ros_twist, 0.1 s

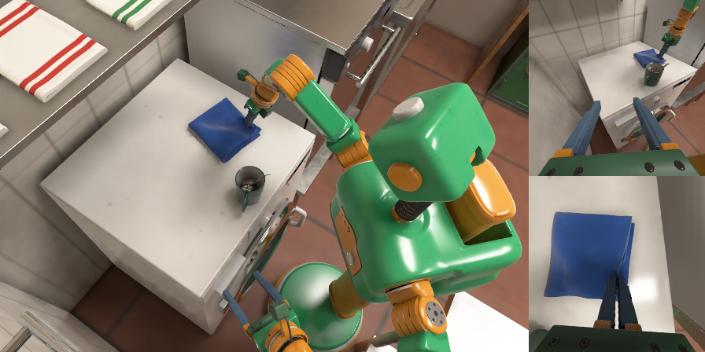R 247 -471 883, 21 -17 -96, -84 -54 -9, 4. L 366 48 1054, 30 -79 -53, -94 -35 -1, 60. Camera 424 212 1837, -17 -45 -88, -97 21 8

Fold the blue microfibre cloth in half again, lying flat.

right_twist: {linear: {x: -0.008, y: 0.019, z: 0.018}, angular: {x: -0.12, y: 0.13, z: -0.01}}
right_gripper: {position: 0.000}
left_twist: {linear: {x: 0.000, y: 0.000, z: 0.000}, angular: {x: 0.00, y: 0.00, z: 0.00}}
left_gripper: {position: 0.060}
